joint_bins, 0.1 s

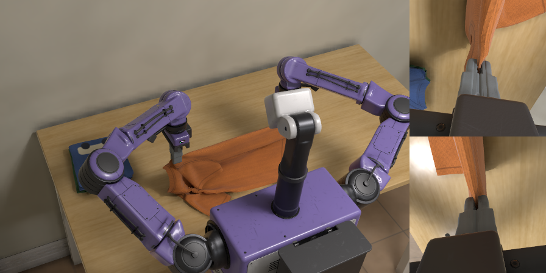R joints 115 63 76 106 -34 -120 -7, 473 -289 172, -5 0 -100, 100 0 -5, 3. L joints 123 32 67 100 -30 -100 1, 473 100 172, -5 1 -100, -100 0 5, 4. Torso joints 669. Base. Camera -642 590 1466, 63 -33 -70, -44 -90 3

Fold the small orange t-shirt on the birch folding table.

119 123 132 119 123 131 123 3 121 123 128 117 127 127 123 3 128 128 128 128
